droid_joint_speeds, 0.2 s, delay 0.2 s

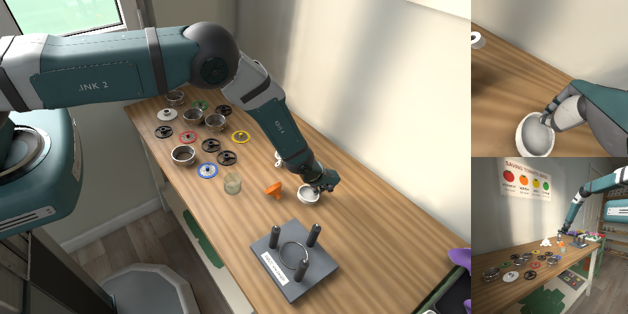R joints 9 82 69 -8 8, 720 -84 22, 2 8 -100, 96 -27 0, 0, tips 17 40 124, 18 52 126, 7 45 62. Torso joints 823. Camera 259 -436 718, 30 62 -72, 90 -43 0

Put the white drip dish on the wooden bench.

[0.00, -0.04, 0.03, 0.01, 0.00, 1.00, 0.000, 0.000, 0.000, 0.000, 0.000, 0.000, 0.000, 0.000, 0.000, 0.000]
